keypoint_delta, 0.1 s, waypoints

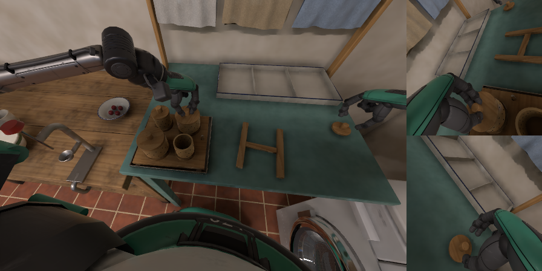R 476 374 305, 1 100 0, -27 0 96, 42, tips 15 18 124, 24 75 126, 7 76 125, -10 40 66, -22 39 60. L -56 322 306, -1 100 0, -79 -1 -61, 10, tips 14 -32 124, 24 -57 125, 6 -56 125, -10 -43 56, -22 -42 51. Base. Head 14 52. Camera 433, -2 83 55, 100 2 0

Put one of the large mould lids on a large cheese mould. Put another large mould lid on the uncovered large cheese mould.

R500499501501500495499500503t500500500i500500500r500500500l500500500 L500501500504500504497500498t500501500i500499500m500499500r500500500l501500500 B500499500 E496498
